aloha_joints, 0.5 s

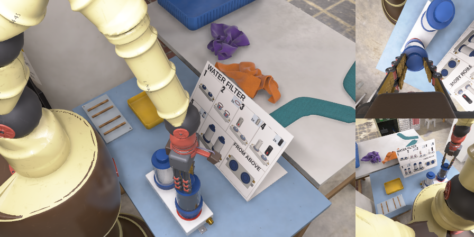R joints 25 15 24 124 -1 17 -163, 388 -168 244, 0 0 -100, 67 74 0, 42. Torso joints 409. Camera 250 -620 1134, 17 59 -79, 93 -35 -6
[0.440, 0.253, 0.424, 2.161, -0.010, 0.304, -2.836, 0.32, 0.409]

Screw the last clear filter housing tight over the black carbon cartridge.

[0.435, 0.312, 0.462, 2.132, -0.011, 0.237, -2.811, 0.25, 0.409]
